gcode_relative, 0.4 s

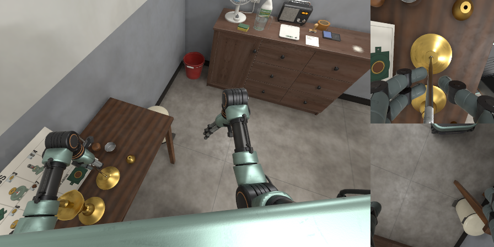R 483 -207 1017, 0 0 -100, 0 100 0, 126, tips 0 -75 146, 12 74 147, -12 74 147. L 409 364 955, -1 0 -100, -34 -94 0, 14, tips 0 16 146, 12 -15 146, -12 -15 147. Base. Camera 123 -6 1693, 53 -5 -84, -10 -100 0

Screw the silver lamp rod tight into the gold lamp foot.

T2 G91 G1 X-0.9 Y6.1 Z-0.4 A-0.2 B-0.1 C47.5 S12.2
T2 M100 (thumb) 0.0 -2.8 -0.1
T2 M100 (index) 0.0 1.6 0.5
T2 M100 (middle) 0.0 2.1 0.8
